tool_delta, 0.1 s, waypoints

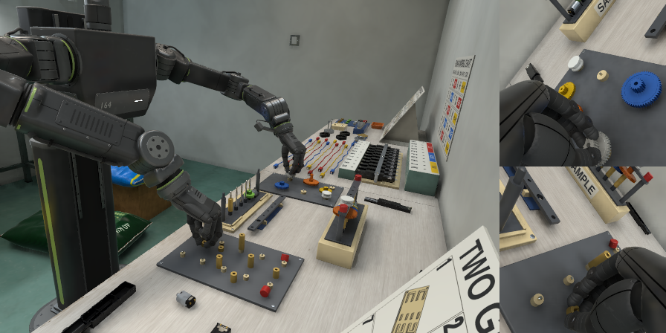R -71 351 559, 0 100 0, 100 0 -6, 4, tips 13 31 105, 20 48 105, 5 47 106, -8 35 49, -18 34 45. L 148 337 964, 0 100 0, -71 0 71, 6, tips 13 -29 104, 20 -47 105, 6 -49 105, -9 -35 50, -18 -34 45. Base. Camera 377, 2 33 95, 100 -6 0

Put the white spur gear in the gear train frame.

R499500493501501500496t501510497i499496499m501496498r500500500l500501499 L499499492500500501494t500494499i499502500m500504498r501501501l500500501 B500500500
